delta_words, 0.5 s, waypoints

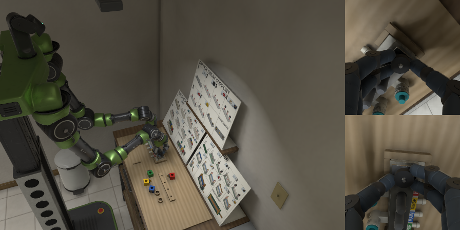R -27 1282 1140, 0 100 0, -84 0 -54, 18, tips 0 -18 146, 12 18 147, -12 17 147. L -98 1281 1316, 0 100 0, 53 0 85, 19, tips 0 18 145, 12 -18 147, -12 -18 147. Base. Camera 1353, 2 65 76, 100 -4 0

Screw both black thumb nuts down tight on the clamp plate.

R right 0 cw 20 close 18t500510496i500492498m500492497 L down 1 cw 20 close 19t500473487i500522491m500522491
